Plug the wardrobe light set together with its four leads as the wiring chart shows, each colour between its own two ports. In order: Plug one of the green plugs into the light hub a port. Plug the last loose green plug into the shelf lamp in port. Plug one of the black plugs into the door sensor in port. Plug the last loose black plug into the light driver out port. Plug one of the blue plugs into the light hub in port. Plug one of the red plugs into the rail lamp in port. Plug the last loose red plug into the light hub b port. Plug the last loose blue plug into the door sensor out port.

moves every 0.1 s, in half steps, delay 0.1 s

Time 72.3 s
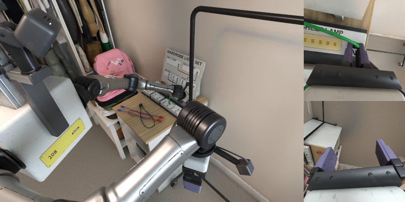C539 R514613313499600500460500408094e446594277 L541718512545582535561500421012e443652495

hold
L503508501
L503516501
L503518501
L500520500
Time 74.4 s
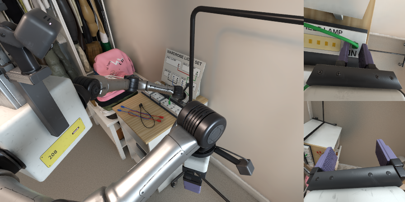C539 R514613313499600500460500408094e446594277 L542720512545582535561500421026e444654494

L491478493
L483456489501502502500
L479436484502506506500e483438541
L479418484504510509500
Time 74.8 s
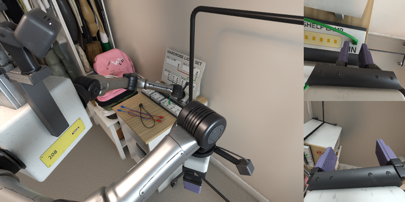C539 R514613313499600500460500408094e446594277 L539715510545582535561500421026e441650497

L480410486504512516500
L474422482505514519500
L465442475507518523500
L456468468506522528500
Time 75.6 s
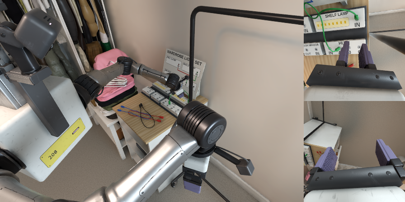C539 R514613313499600500460500408094e446594277 L525692499528590533535523409026e437627508

L445496474510524531500
L444500487509524529500
L439508504508524531500
L438512517508524531500e467522504
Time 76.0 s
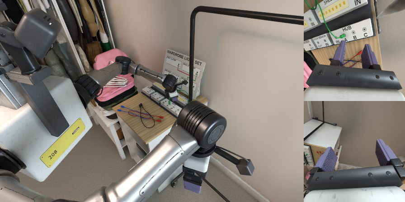C539 R514613313499600500460500408094e446594277 L513691494514593535512534407040e433627509

L440512523509524529500e462532502
L439516525509524529500e460532500
L440516527509524529500e461526500
L440514527509522529500e463524499
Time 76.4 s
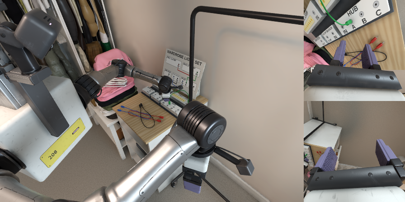C539 R514613313499600500460500408094e446594277 L500694498500592540487539409040e425632509

L442512527509522529500e468510501
L444514526510524531500e468510501
L444514526510524531500e470508501
L441514525509524529500e468506501
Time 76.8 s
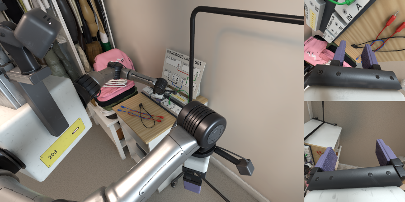C539 R514613313499600500460500408094e446594277 L487697504488588547462539416040e418636509

L442512527509524529500e464506501
L440512527507524529500e461508500
L440512527507524529500e461508498
L440512527509522529500e461502500
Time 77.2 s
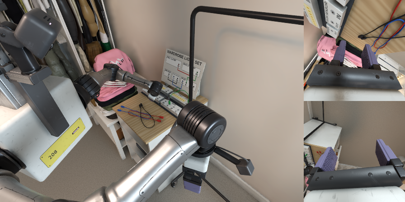C539 R514613313499600500460500408094e446594277 L474700510479581555440533427040e410638510

L442514527509524529500e463506497
L441514525509524529500e463504497
L441514525509524529500e459508494
L450520526509524529500e464516490
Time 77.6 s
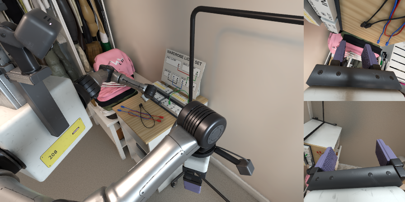C539 R514613313499600500460500408094e446594277 L461703515473572564422522442040e401639509

L460532524508522527500e480512493
L471548520507520525500e508506499
L485556516509520522500e526506501
L494548511506516517500
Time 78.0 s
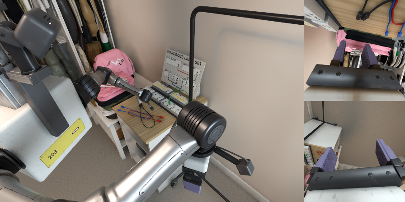C539 R514613313499600500460500408094e446594277 L452710520470562573410508457040e397641508

L498534505502508512500
L501518502
L500506500500502500500
hold
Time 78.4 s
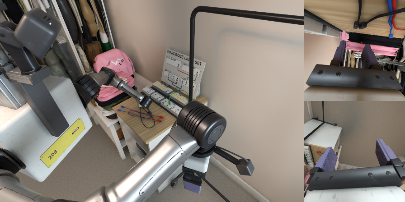C539 R514613313499600500460500408094e446594277 L451718522470557577407500464040e402643507

hold
L504512505500500500483
L507528508
L507538508
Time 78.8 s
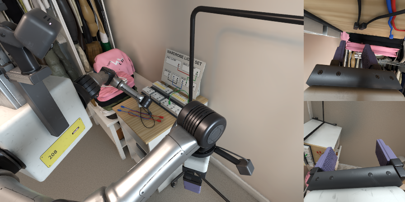C539 R514613313499600500460500408094e446594277 L451719523471557577406500465040e402643507

L504542509
L501538508
L500530504
L498520501
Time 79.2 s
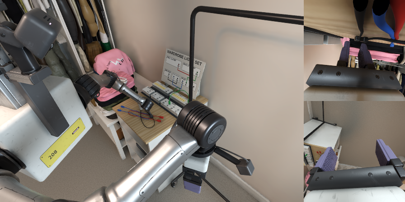C539 R514613313499600500460500408094e446594277 L452727525471557577406500465023e405648505

L496512500
L491504499
L487502501
L487500505
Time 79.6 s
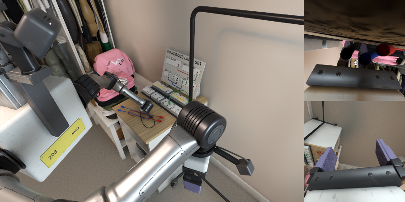C539 R514613313499600500460500408094e446594277 L451730525471557577406500465023e404650504

L490500508
L492500514
L494500517
L495500521
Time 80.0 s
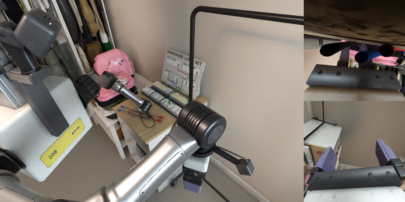C539 R514613313499600500460500408094e446594277 L449730526471557577406500465023e403649505

L497502520
L498502518
L498502511
L498502507
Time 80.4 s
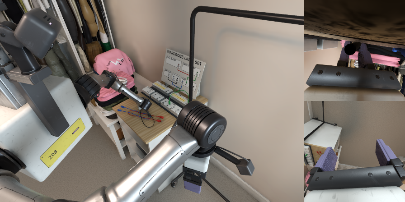C539 R514613313499600500460500408094e446594277 L448730530471557577406500465023e403648505

hold
hold
L499502503500500500477
hold
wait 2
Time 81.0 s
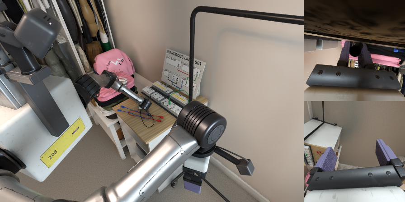C539 R514613313499600500460500408094e446594277 L448730531471557577406500465023e403648505

hold
L500502500
hold
hold
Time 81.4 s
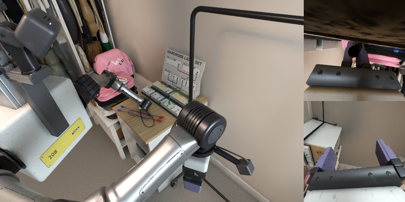C539 R514613313499600500460500408094e446594277 L448730531471557577406500465012e403648505

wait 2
L500488500499498496500
L499470498496494491500
L500446500496488484500e465474509
L500430500495482481500e442488499
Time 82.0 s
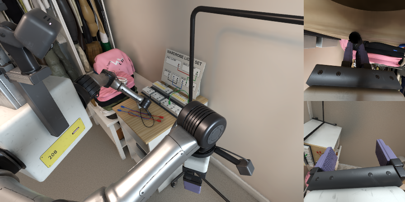C539 R514613313499600500460500408094e446594277 L448727531471559576407503463012e401646506

L502432499493480477500e435508486
L506444500493478475500e443524479
L513464501494478474500e460540473
L518482502494476472500e475550469
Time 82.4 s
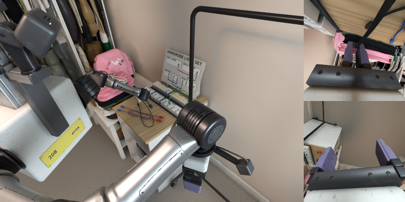C539 R514613313499600500460500408094e446594277 L449714531472567568415516450012e389646504

L522492502492476473500e489544472
L525492503492478473500
L525492503494478472500
L524494501494476472500
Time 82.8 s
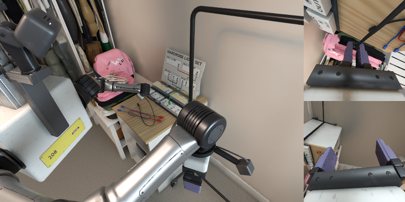C539 R514613313499600500460500408094e446594277 L453711531475576560430528435012e386655499

L524494501491476471500
L524492501491478471500
L522492502492478473500
L522494502492478473500
